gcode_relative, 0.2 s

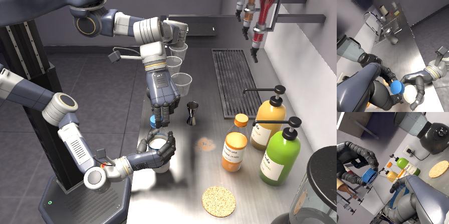R 525 146 124, -34 93 13, 94 32 13, 32, tips 16 24 123, 22 73 124, 4 68 123, -13 70 121, -27 76 108. L 538 121 216, 0 0 -100, -91 42 0, 26, tips 18 -24 124, 24 -67 126, 6 -63 125, -10 -43 56, -22 -42 51. Camera 962 -244 749, -54 51 -67, 69 72 0

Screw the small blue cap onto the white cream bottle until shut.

T1 G91 G1 X0.0 Y0.0 Z0.0 A0.0 B0.0 C0.0 S16.5
T2 G91 G1 X0.0 Y0.0 Z0.0 A0.0 B0.0 C0.0 S10.7
T2 M100 (thumb) -1.0 0.0 -1.0
